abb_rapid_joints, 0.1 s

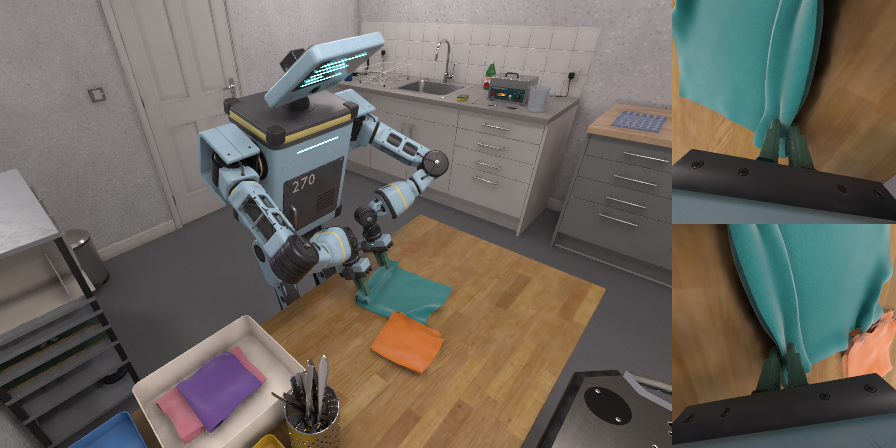R joints 79 10 -121 111 27 -78 23, 310 -4 773, 42 7 -90, 89 15 43, 10. L joints 78 30 -127 127 19 -83 38, 276 152 772, 41 7 -91, -90 -15 -41, 12. Torso joints 494. Base. Camera 917 -710 1651, -61 58 -54, 71 70 -4
T_ROB_R: MoveAbsJ [78.8,10.0,-121.2,111.2,27.5,-77.6,22.5], vmax, fine, tool0;
T_ROB_R: g_MoveTo 9.7;
T_ROB_L: MoveAbsJ [78.2,30.4,-127.2,126.6,19.3,-83.5,38.4], vmax, fine, tool0;
T_ROB_L: g_MoveTo 12.2;
Set_torso [494.5];
Set_base [0.0,0.0,0.0];

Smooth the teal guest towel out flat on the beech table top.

T_ROB_R: MoveAbsJ [78.8,10.0,-121.2,111.1,27.5,-77.6,22.4], vmax, fine, tool0;
T_ROB_R: g_MoveTo 7.6;
T_ROB_L: MoveAbsJ [78.3,30.5,-127.1,126.3,19.9,-82.9,38.0], vmax, fine, tool0;
T_ROB_L: g_MoveTo 9.2;
Set_base [-0.1,0.0,0.0];
